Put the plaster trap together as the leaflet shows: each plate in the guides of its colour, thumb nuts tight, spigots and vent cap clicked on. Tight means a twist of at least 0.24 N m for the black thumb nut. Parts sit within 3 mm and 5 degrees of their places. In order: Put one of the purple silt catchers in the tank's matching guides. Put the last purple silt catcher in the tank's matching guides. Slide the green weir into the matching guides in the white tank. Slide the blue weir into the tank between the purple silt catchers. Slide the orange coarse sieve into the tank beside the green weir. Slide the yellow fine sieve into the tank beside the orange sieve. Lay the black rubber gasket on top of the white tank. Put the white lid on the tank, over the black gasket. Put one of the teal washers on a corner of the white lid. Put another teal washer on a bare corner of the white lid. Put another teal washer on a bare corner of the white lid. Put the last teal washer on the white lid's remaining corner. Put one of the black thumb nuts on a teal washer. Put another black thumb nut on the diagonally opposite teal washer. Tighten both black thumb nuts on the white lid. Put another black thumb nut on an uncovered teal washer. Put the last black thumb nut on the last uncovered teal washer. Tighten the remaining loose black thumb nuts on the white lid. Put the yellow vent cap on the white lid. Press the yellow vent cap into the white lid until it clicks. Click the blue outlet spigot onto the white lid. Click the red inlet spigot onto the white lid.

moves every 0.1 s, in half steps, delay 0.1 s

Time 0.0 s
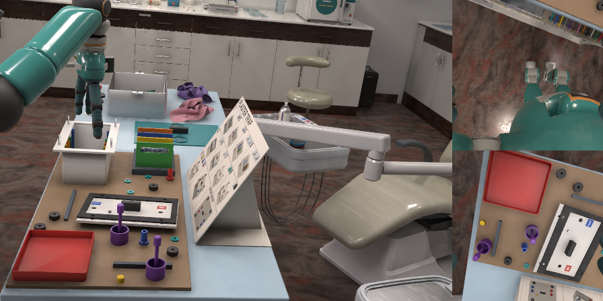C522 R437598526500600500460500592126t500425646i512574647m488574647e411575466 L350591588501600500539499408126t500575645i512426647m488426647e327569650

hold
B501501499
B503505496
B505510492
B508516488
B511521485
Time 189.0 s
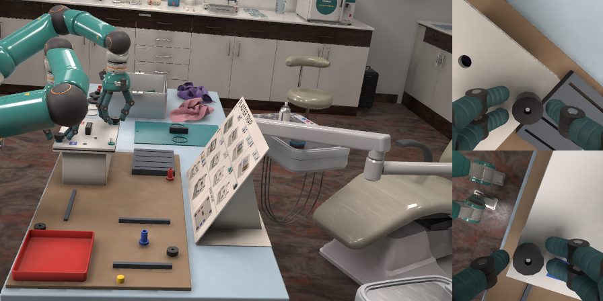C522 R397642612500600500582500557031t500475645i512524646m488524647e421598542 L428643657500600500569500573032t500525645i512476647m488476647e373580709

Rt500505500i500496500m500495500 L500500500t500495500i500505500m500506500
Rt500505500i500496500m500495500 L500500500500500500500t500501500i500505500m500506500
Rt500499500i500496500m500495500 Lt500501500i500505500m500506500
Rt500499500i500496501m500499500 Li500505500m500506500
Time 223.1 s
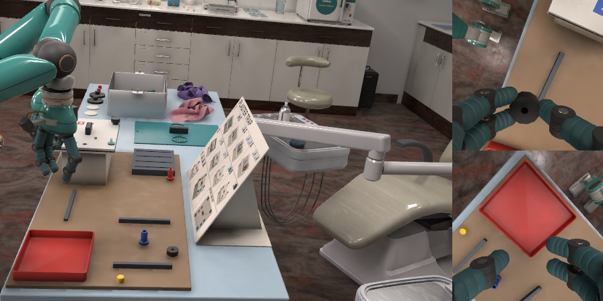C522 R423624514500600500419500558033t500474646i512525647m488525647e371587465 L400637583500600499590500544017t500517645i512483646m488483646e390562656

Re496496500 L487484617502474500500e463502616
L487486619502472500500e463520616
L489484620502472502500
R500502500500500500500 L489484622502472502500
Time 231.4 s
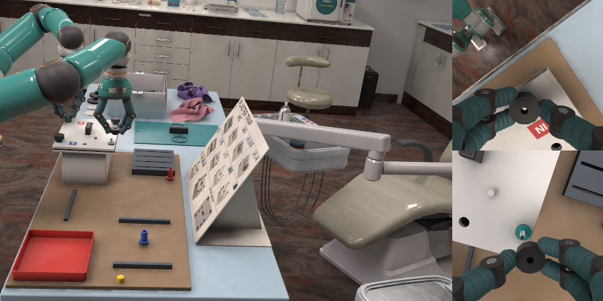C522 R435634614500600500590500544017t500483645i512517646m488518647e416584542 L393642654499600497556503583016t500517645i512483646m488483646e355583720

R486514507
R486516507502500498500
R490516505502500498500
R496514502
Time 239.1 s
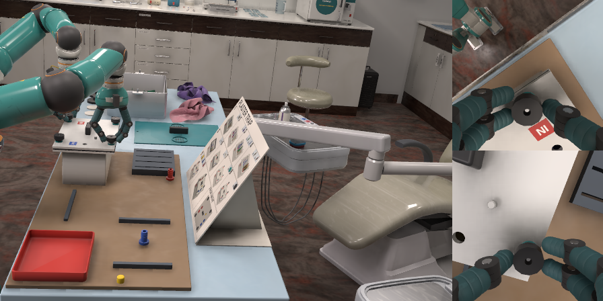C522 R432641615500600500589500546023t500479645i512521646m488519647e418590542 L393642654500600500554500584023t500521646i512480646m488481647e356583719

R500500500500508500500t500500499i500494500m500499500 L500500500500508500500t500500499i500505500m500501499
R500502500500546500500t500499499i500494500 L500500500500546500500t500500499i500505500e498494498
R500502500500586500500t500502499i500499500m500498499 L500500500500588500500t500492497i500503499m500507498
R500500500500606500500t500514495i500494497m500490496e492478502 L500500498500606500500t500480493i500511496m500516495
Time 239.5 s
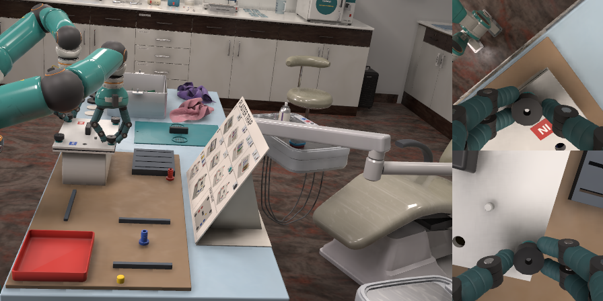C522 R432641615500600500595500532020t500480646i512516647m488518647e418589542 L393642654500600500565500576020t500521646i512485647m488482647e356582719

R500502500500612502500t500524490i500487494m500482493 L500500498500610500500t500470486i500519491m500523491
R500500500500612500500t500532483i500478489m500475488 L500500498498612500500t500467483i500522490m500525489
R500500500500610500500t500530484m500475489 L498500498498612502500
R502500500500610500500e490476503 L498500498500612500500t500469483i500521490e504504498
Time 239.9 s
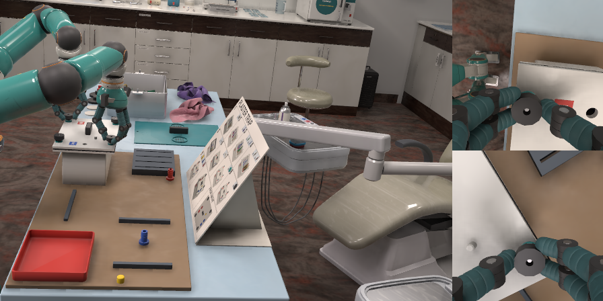C522 R432641616500600500589500454016t500483645i512515646m488517646e416585543 L393642654500600500600500505015t500518646i512486646m488484647e357584720

R502498498500612500500 L496500498500612500500
R500498498500612500500 L496500498500610500500
R500500500500612500500 L496500498500612502500e502500500
R500498500500610500500 L494500498500612502500
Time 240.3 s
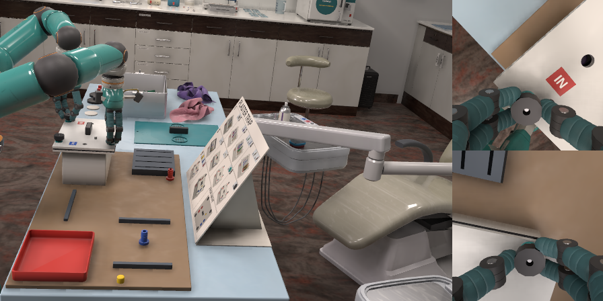C522 R433641616500600500517500401015t500483645i512515646m488516646e414580544 L393643654500600500564500423015t500517645i512486646m488484647e358585720

R500498498500612500500e486474505 L494500498498612500500
R500500498500612500500 L494500500498612500500
R500500500500612500500 L494500500500612502500
R500500500500612500500 L494500500500612502500
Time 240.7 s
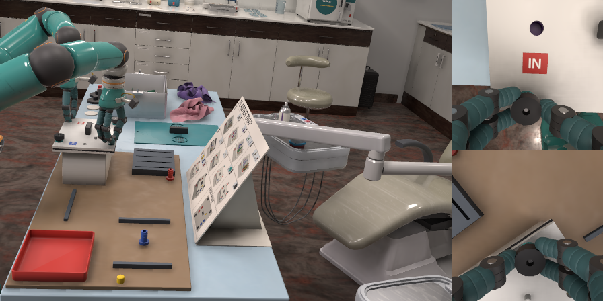C522 R433641616500600500438500421015t500483645i512515646m488517646e411575545 L393643653501600500486500401015t500517645i512486646m488484647e359586720

R500498500500610500500e481472509 L494500502500610502500e498504502
R500500500500610500500 L494500502498610500500
R500500500500612498500 L494500502500612502500
R500500500500610500500 L496500502500612502500t500470484i500522489m500525488e502506502
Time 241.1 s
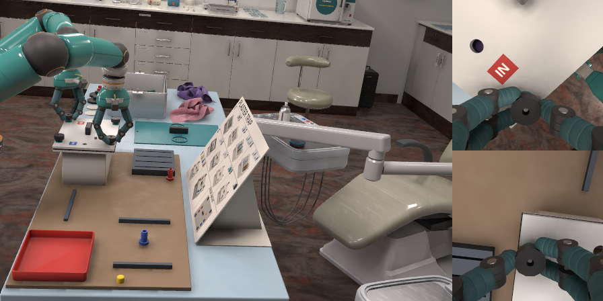C522 R433642615500600500400500492015t500484645i512515646m488517646e407569547 L393643653501600500418501443015t500517645i512485646m488484647e359588720

R500500500500612500500 L496500504500612502500
R500500500500610500500 L496500504498610502500
R500500500500602500500e475474519 L498500504500602502500e500504504
R502500502500566500500 L498500502500566502500
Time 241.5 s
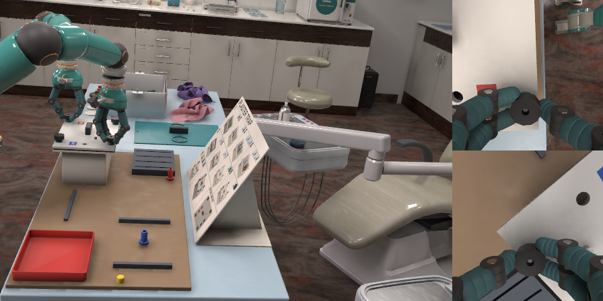C522 R433642615500600500426499567015t500484645i512515646m488517646e403564550 L392643653500600500402501521015t500517645i512485646m488484647e360589721

R502498502 L498500502
R502500502500504498500
L498500502500500500500
hold
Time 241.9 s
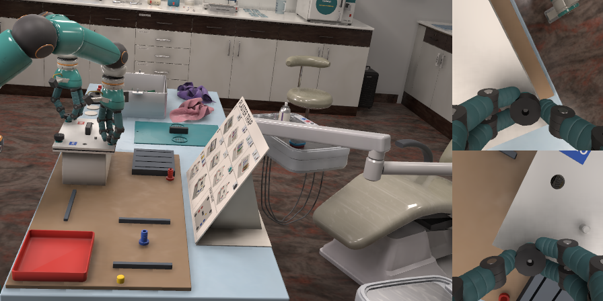C522 R433642615500600500441500581015t500484645i512515646m488517646e401563550 L392643654500600500408500540015t500517645i512485646m488484647e360589721

Rt500522490i500483493m500481493 Lt500477490i500518493m500520492
Rt500508497i500494498m500493498 Lt500492497i500506498m500507498
Rt500499500i500501500m500501500 Lt500501500i500499500m500499500
Rt500498500i500502500m500502500 Lt500502500i500498500m500498500
Rt500497500i500503500m500503500 Lt500503500i500497500m500498500
Rt500497500i500504500m500504500 Lt500504500i500497500m500497500
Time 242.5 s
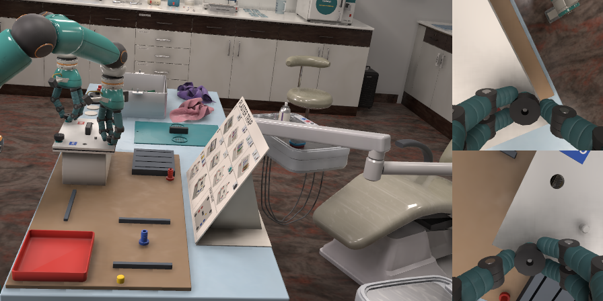C522 R433641615500600500441500581019t500481645i512517646m488518647e401563550 L392643654501600500408501540019t500519646i512483647m488481647e359589721

Rt500494500i500508500m500506500 Lt500506500i500493500m500493499
R502500500i500508500 Li500492500
Ri500507500m500503500
Ri500502500 Li500498500m500499500
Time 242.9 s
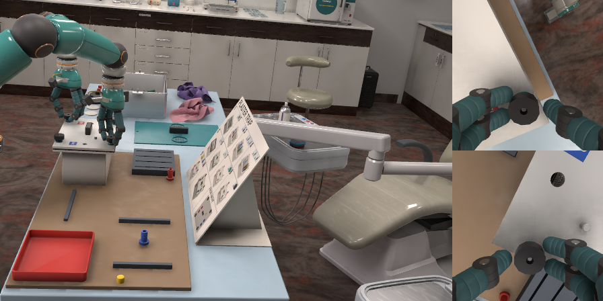C522 R433642615501600500441500580030t500476645i512523646m488524647e401563550 L392643654500600500408500540030t500524646i512477647m488476647e359589721

R500500500500492502500 L500500500500492500500t500501500m500501500
R500500500500454502500 L500500500500454500500
R500500502500414500500 L500498498500414500500i500501500
R500498500500394498500 L500498498500394500500e498490496
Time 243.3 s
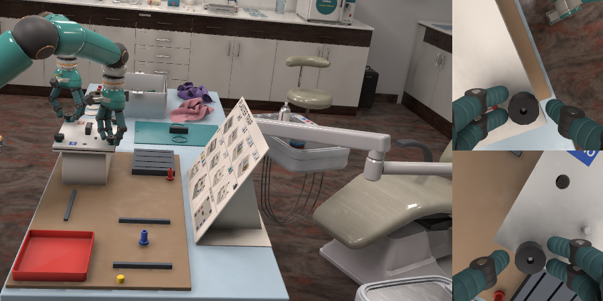C522 R433641615500600500424500565033t500475645i512526646m488525647e404565549 L392643654500600500402500518034t500526646i512475647m488475647e359589721

R500498500500388500500 L500498498500388500500
R500498502500388500500 L500500498500388500500
R500500502500388500500 L500500498500388500500
R500500502500390500500 L502500500502390500500e498490496
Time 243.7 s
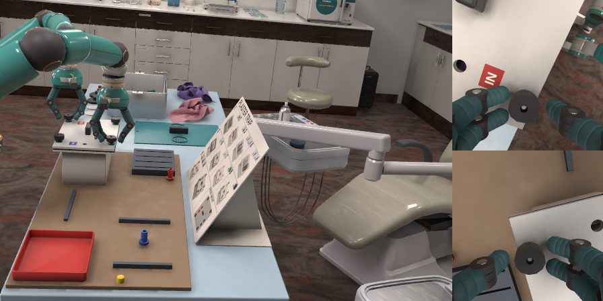C522 R433641615500600500400500498033t500475645i512526646m488525647e408570546 L392642653500600500414500449033t500526646i512475647m488475647e359588721

R500500502500390500500e514522495 L502500500502390500500
R500500502500390498500 L500500498500388498500
R498498502500390498500 L500500500500388498500
R498502500500390500500 L502500500500390500500
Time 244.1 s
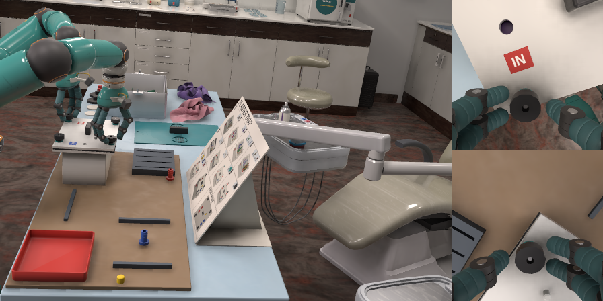C522 R433641616500600500433500425033t500475645i512526646m488525647e411575545 L392642653500600500480500402033t500526646i512475647m488475647e358586720

R498500500500388500500e512522495 L502498500500390500500
R498502500500388500500 L502500500502390500500e498490496
R498500500500388500500 L500500502502388500500
R498498500500390500500 L502500500500388500500
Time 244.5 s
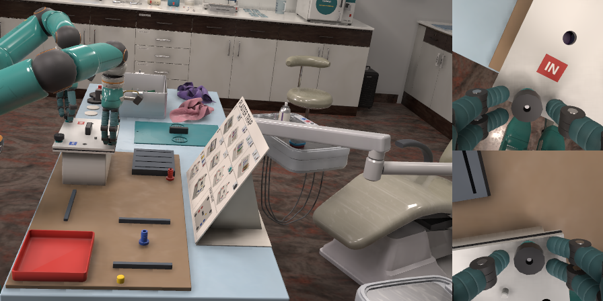C522 R433641616500600500521500402033t500475645i512526646m488525647e415581543 L393642653500600500566500425033t500526646i512475647m488475647e358584720

R500500500500390500500e508518496 L502500500500390500500
R500502500500390500500 L500500502500390500500e494492498
R498500500500388500500 L500500502502388500500
R498500498500388500500 L500500502502388500500
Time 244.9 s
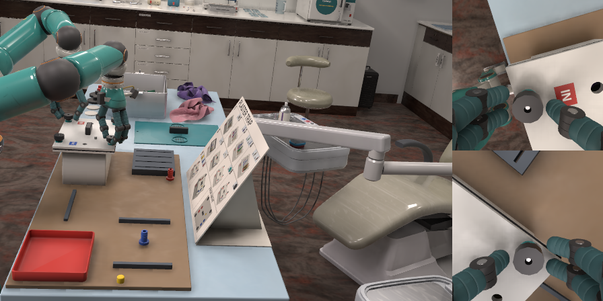C522 R433641616500600500585500448033t500475645i512526646m488525647e416585543 L393642654500600500600500498033t500526646i512475647m488475647e357583719

R500502498500388500500 L500500502502388500500
R500500500500388500500 L500500502500388498500e492494500
R500500500500396500500t500503501i500497501m500495500 L500500500500396498500t500496500i500504500m500504500
R500500500500436500500t500504501i500496501 L498500500500436500500t500495500i500505500m500505500
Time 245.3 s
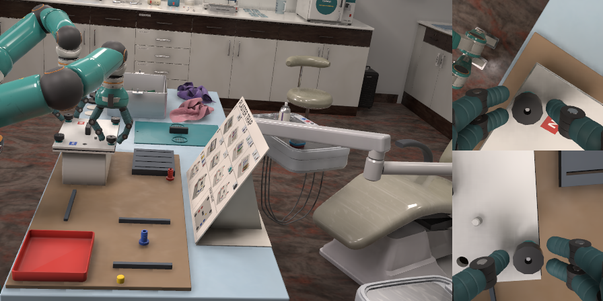C522 R432641615500600500598500519033t500475645i512526646m488525647e418589542 L393642654500600500576500565033t500526646i512475647m488475647e356583719

R500500500500476500500t500505500i500496500m500494500 L500500500500476500500t500495500i500505500
R500500500t500506500i500494500m500494500 L500500500t500495500i500505500m500505500
Rt500506500i500494500m500494500 L500500500500500500500t500495500i500505500m500505500
Rt500501500i500495500m500494500 Lt500499500i500505500m500505500
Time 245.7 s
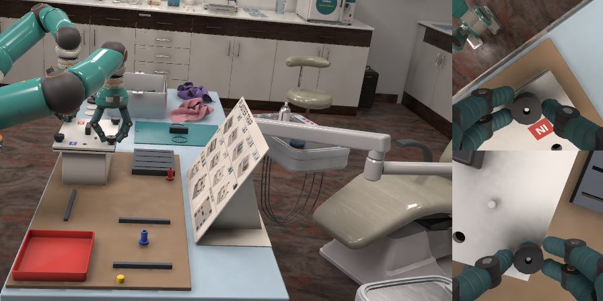C522 R432641615500600500589500546024t500479646i512521647m488519647e418590542 L393642654500600500554500584023t500521646i512480647m488480647e356582719

R500500500500508500500i500494500m500499500 L500500500500508502500i500505500m500500499
R500502500500546500500t500508497i500495498m500494498e496488500 L500500500500546500500i500505500m500500499
R500502500500586500500t500521492i500487495m500486494 L500502500500586500500t500493498i500504499m500505499
R500500502500606500500t500529486i500481491m500478490 L500502498500606500500t500482493i500511495m500513496
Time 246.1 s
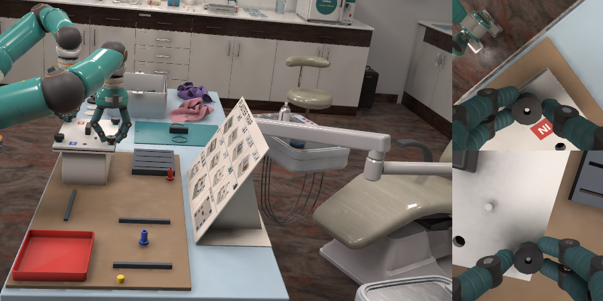C522 R432641615500600500597500524019t500480646i512517647m488517647e418588542 L393642654500600500572500569021t500521646i512485647m488481646e356583720

R500500502500610500500t500523489i500484493m500482492e492478502 L502500498500610500500t500480492i500513494m500514496e504502498
R502500502500612500500t500523489i500483493m500481492 L500500498498612500500t500478490i500514493m500515494
R502498502500612500500t500526487i500481492m500479491 L500500496498612502500t500476489i500516493m500517493
R502500500500612500500t500528485i500479491m500477490 L498500496500612502500t500473487i500518492m500520492
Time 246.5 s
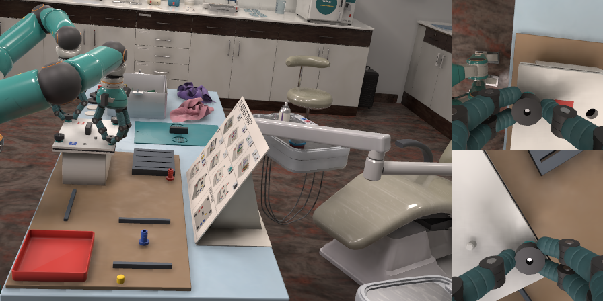C522 R432641616500600500584500445016t500482645i512517646m488516647e416584543 L393642654500600500600500495017t500519645i512486646m488483646e357584720

R502500500500610500500t500530484i500478490m500476489e488476503 L498500496500612500500t500471485i500520491m500522491e502500498
R502498500500610500500t500529484 L496500496498610500500t500470484i500521490m500523490
R502498500500612500500 L494498496498612502500
R502500500500612500500 L494500496500612502500
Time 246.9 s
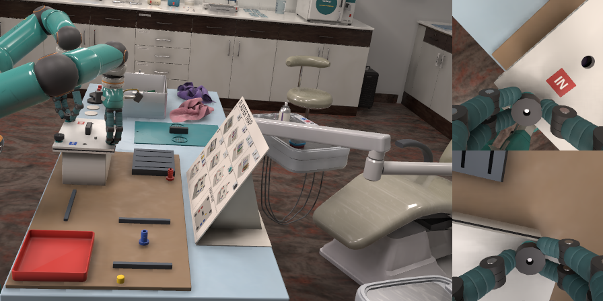C522 R433641616500600500527500404016t500483645i512516646m488516647e414581544 L393643654500600500572500430016t500518645i512486646m488483646e358585720

R502500498500612498500 L494500496500612500500e502502500
R502498498500612498500e484470507 L494498498498612500500
R502500498500612500500 L494500498498612502500
R502500498500612500500 L494500500500612502500
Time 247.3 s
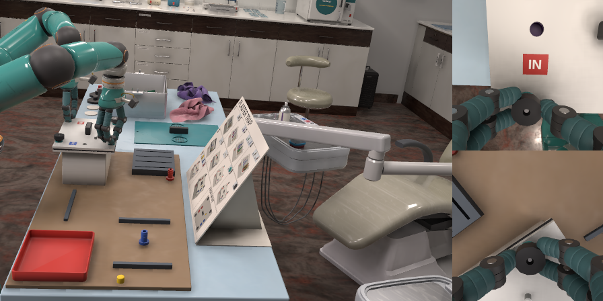C522 R433641616500600500447500415016t500483645i512516646m488516647e412576545 L393643653500600500497500400016t500518645i512486646m488483646e358586720

R500500498500612500500 L494500500500612502500
R500500498500610498500 L494500502500610500500
R500500498500610500500e479472511 L494500502500612500500e496502504
R500500498500612500500 L494500504500612502500
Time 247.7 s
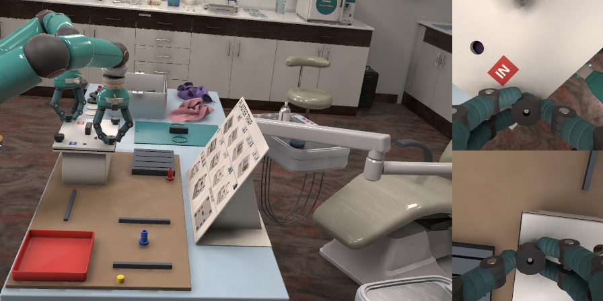C522 R433641616500600500400500492016t500483645i512516646m488516647e407570547 L393643653501600500418501443016t500518645i512486646m488483646e359588720

R500500498500612500500 L496500504500612502500
R500500498498610500500 L496500504500610502500
R500500498498604500500 L496500506500604502500e496502502
R500500500500566498500 L498500506500566502500
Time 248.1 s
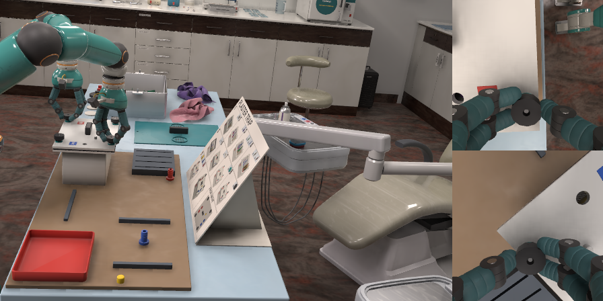C522 R433641615500600500426500567015t500483645i512517646m488516647e403565550 L392643653501600500402501521016t500518645i512486646m488483646e360589721

R500500500500524498500
hold
Rt500523489i500481492m500479491 L498500504500500500500t500472485m500524489
Rt500521490i500483493m500481492
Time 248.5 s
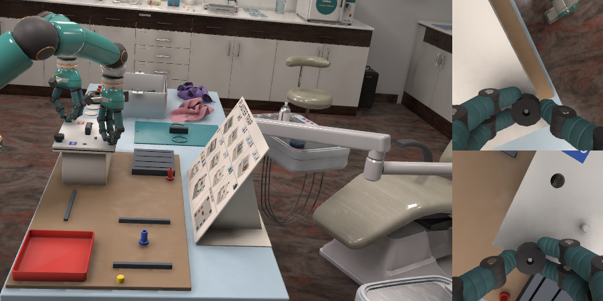C522 R433641615500600500441500581015t500483645i512517646m488516647e402564550 L392643653500600500408500540016t500518645i512486646m488483646e359589721

R502500500t500517493i500486495m500484494 Lt500478490i500516493m500519492
Rt500506498i500495498m500494498 Lt500492497i500506498m500507498
Rt500499500i500501500m500501500 Lt500501500i500499500m500499500
R502500500t500498500i500502500m500502500 Lt500502500i500498500m500498500
Rt500497500i500502500m500503500 Lt500503500i500498500m500498500
Rt500496500i500503500m500504500 Lt500504500i500497500m500497500
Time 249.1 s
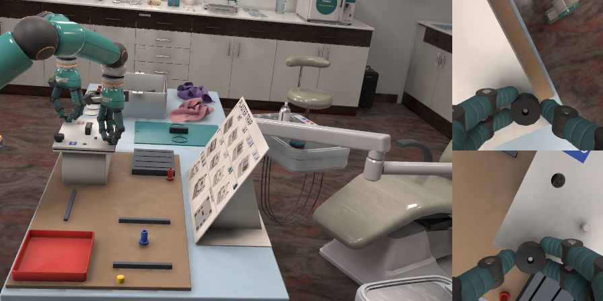C522 R433641615500600500440500580021t500481645i512520647m488518647e402564550 L392643653501600499409501540021t500520645i512483647m488480647e359589721

Rt500495500i500505500m500507500 L500500502t500506500i500492500m500495500
Rt500495500i500506500 Lt500504500i500491500m500495500
Ri500504500m500503500 Li500493500m500498500
Ri500501500 Lt500501500i500498500
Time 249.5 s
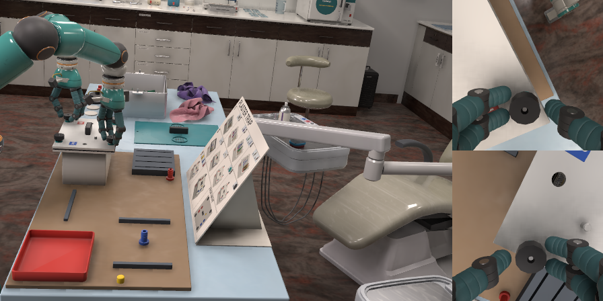C522 R433641615501600500440500580033t500475645i512525647m488525647e402564550 L392643654500600500408500540033t500525645i512475647m488475647e359589721

R498500500500494502500i500499500 L500500500500492500500
R500500500500454502500 L500500500500454500500
R502500502500412500500 L500500500500414500500i500501500
R502500502500394500500e519520489 L500500498502394500500
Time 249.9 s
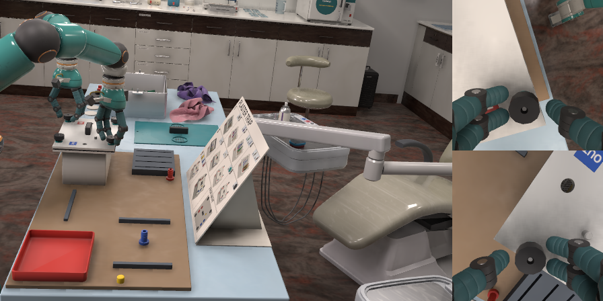C522 R433641615500600500423500564033t500474645i512525647m488525647e403565549 L392643654500600500402500518033t500525645i512475647m488475647e359589721

R500500502500390500500 L500500498502390500500
R500498502500390500500 L500498498500390500500
R500500502500388500500 L500500498500388500500e496492498
R500498502502390500500 L502500498500388498500
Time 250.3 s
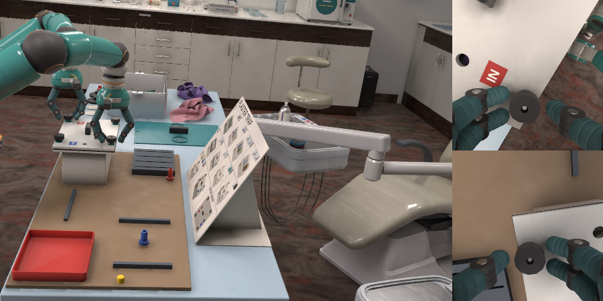C522 R433641616500600500401500488033t500474645i512525647m488525647e408570547 L392642653500600500420500441033t500526645i512475647m488476647e359588721

R498500500502388500500e515520491 L502500500500388498500
R498500500500388498500 L502498500500388500500
R500500502500390498500 L500500500500390500500
R500502502500390500500 L500502500502388500500
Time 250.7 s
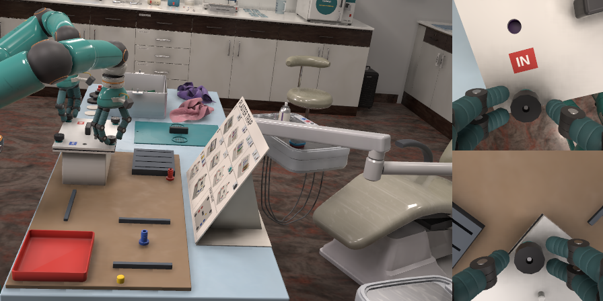C522 R433641616500600500442500419033t500474645i512525647m488525647e411575545 L392642653500600500490500401033t500526645i512475647m488476647e358586720

R500500500500388500500 L502500500502388500500e498490496
R498500500500388500500 L502498500500388500500
R496500500500390500500e510520497 L502498500500388500500
R498500500500388500500 L502500502500388500500
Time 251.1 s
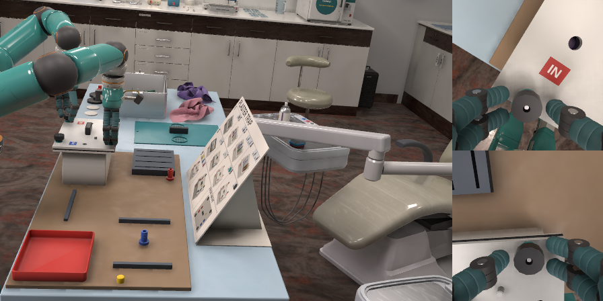C522 R433641616500600500520500402033t500474645i512525647m488525647e414581543 L393642653500600500566500425033t500526645i512475647m488476647e358585720

R500500500500388500500 L500500502502388500500
R500502500500390500500e508516496 L500502502502390500500e496492498
R498500498500388500500 L500500500502388500500
R498500498500388500500 L500500500500388498500
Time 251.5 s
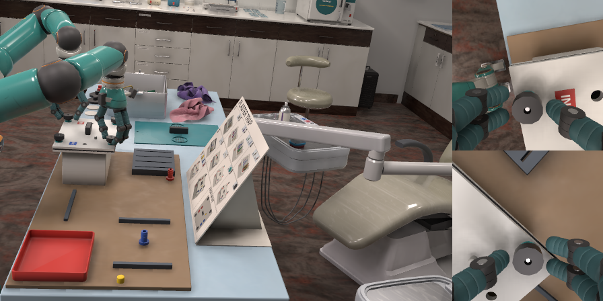C522 R432641616500600500590500457033t500474645i512525647m488525647e417586543 L393642654500600500600500508033t500526645i512475647m488476647e357583719

R500502498500388500500 L500500500500388498500
R500500500500388500500 L500500502500388500500e494492498
R500500500500396500500t500504500i500496500m500495500 L498500502500396500500t500496500i500504500m500504500
R500500500500436500500t500505500i500495500m500494500 L500500500500436500500i500505500m500505500
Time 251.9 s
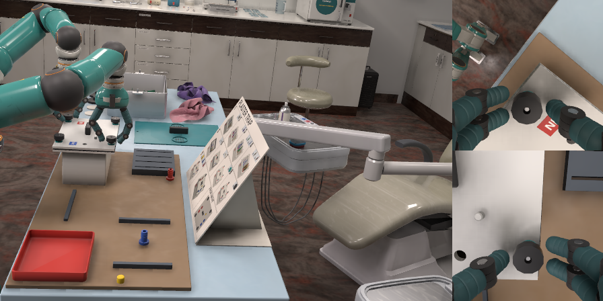C522 R432641615500600500596500528033t500474645i512525647m488525647e418589542 L393642654500600500569500572033t500525645i512475647m488476647e356583719

R500500500500476500500i500495500m500494500 L500500500500476500500t500496500i500505500m500505500
Rt500505500i500495500m500494500 Lt500496500i500505500m500505500
R500500500t500500501i500495500m500494500 Lt500496500i500505500m500505500
Rt500499500i500495500m500494500 Lt500501500i500505500m500505500
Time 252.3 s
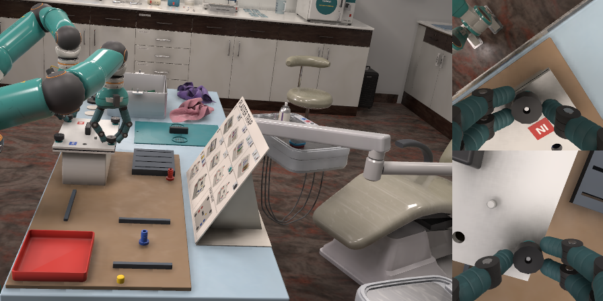C522 R432641615500600500589500546022t500479646i512519647m488518647e418591542 L393642654500600500554500584023t500521645i512481647m488481647e356582719

Rt500501499i500499499m500498499 Lt500501500i500505500m500501500
Rt500514495i500492497m500491496 Lt500493498i500504498m500505498
Rt500525489i500484493m500483492 Lt500481493i500512495m500513495
Rt500531484i500477490m500476489 Lt500471486i500520491m500521491
R500500500500508500500 L500500500500508500500t500470485i500522490m500523490
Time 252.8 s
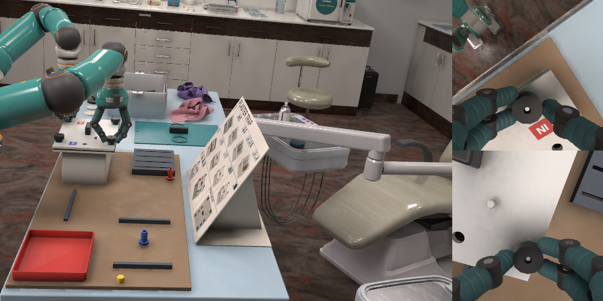C522 R432641615500600500589500546017t500481645i512517646m488515646e418591542 L393642654500600500554500584018t500520645i512484646m488484646e356582719

R500498502500546500500e494486500 L500500500500546500500i500522490
R500498502500586500500t500528486m500478490 L500500498500586500500t500471485e504502498
R500498502500606500500 L500500498500606500500i500522490
R500500502500612500500 L500500498500612500500
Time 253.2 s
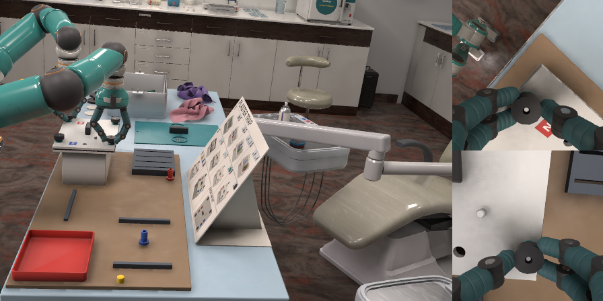C522 R432641615500600500599500515016t500482645i512516646m488515646e418588542 L393643654500600500578500562017t500519645i512485646m488484646e356583719

R500500502500612500500 L500500498500612502500
R502498502500612500500 L500500498500612502500e504500498
R502500502500610500500e490478501 L498500498500610500500
R502500502500612500500 L498500498498612500500
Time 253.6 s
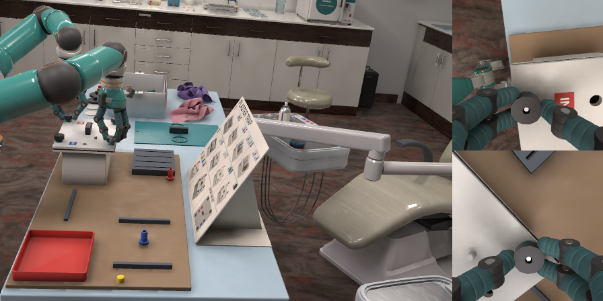C522 R432641616500600500578500437016t500482645i512516646m488515646e416585543 L393643654499600500599501485017t500519645i512484646m488484646e358584719

R502500502500612500500 L498500498498612500500
R504500502500612500500e488478501 L498500498500612500500
R504500500500610500500 L498500498500610500500
R504500500500612500500 L496500498500612502500
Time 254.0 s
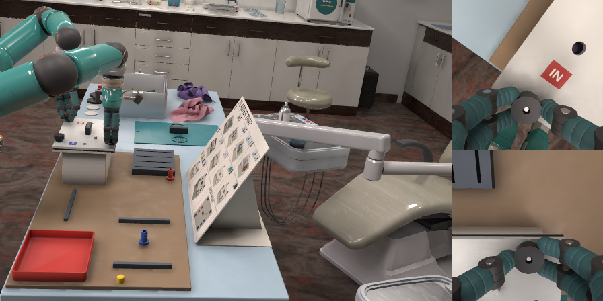C522 R432641616500600500496500400016t500482645i512517646m488515646e413579544 L393643653500600501547500412017t500519645i512484646m488484646e359585720

R504500500500612500500 L496500500498612502500e500506502
R504500500500612498500e482470505 L496500500498612502500
R504500498500612498500 L496500500498612500500
R504500498500610500500 L496500500500610500500
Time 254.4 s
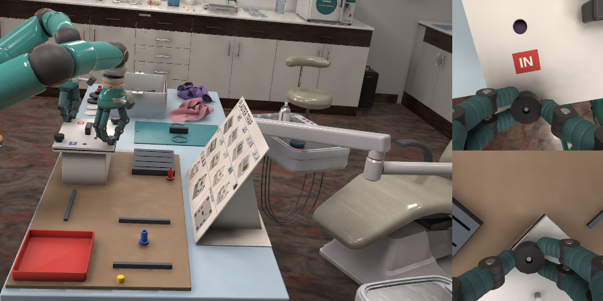C522 R433641616500600500424500435016t500482645i512517646m488515646e410574545 L393643653500600500466500406017t500518645i512484646m488484646e359587720

R504500498500612500500 L496500500500612500500e500504502
R502500498500612500500 L498500502500612502500
R502500496500610498500i500476489 L498500502500610502500
R502500496500610500500 L498500502500610502500e498504504
